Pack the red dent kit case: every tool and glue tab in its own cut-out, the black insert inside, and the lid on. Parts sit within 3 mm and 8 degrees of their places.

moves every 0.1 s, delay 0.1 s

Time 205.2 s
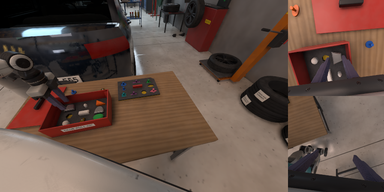C549 R607550262500600500596500470128e622503191 L385612326502600501481499598045e361537255 E517549

L468484468500507495500e497509461
L464495464500507495500e499507458
L463502463500506496500e502508462
L463507464500505497500
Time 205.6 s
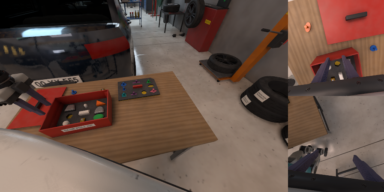C549 R607550262500600500596500470128e622503191 L371606312510599502492499600045e360541238 E517549

L463511464499505497500
L463514464499505497500
L464515466500505496500e504504480
L465518466500506496500e504506484
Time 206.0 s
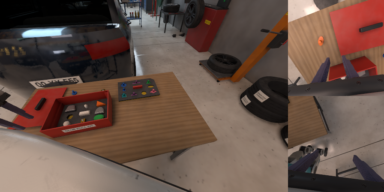C549 R607552262500600500596500470128e622504191 L355612297516599501499499600045e362544224 E517549

L468518468499507496500e503505490
L478516477499506496500e501504498
L487513486499505497500
L493508493500504499500
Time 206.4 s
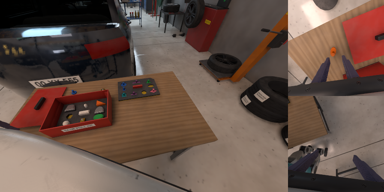C549 R607550262500600500596500470128e622503191 L343618285523597499508499600045e363546220 E517549

L496504497500502500500
hold
L500500500
hold
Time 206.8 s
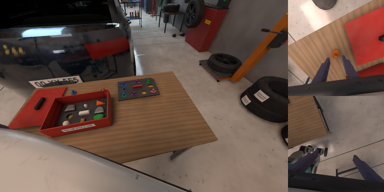C549 R607550262500600500596500470128e622503191 L341620283524597498511499599045e363546220 E517549

hold
hold
L500508500
L501516500499499500500
L501517500
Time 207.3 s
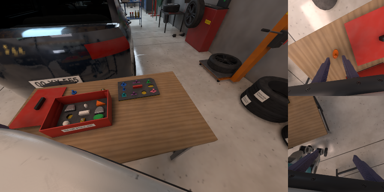C549 R607550262500600500596500470128e622503191 L341621283523597498511500599045e363546220 E517549

L500513500
L499507500
hold
hold
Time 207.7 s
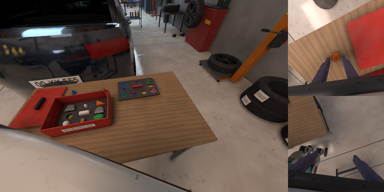C549 R607550262500600500596500470128e622503191 L341627283524597497510500600045e363547221 E517549

L500500500500500500460
L500500500500500500460
L500500500500500500460
L501500500500500500462
hold
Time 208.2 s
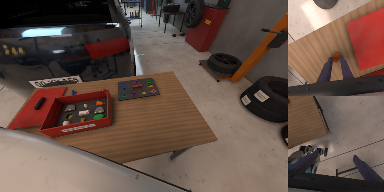C549 R607550262500600500596500470128e622503191 L341627283524597497510500600017e363547221 E517549

hold
hold
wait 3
L501486501500499500500
L504471502500498500500
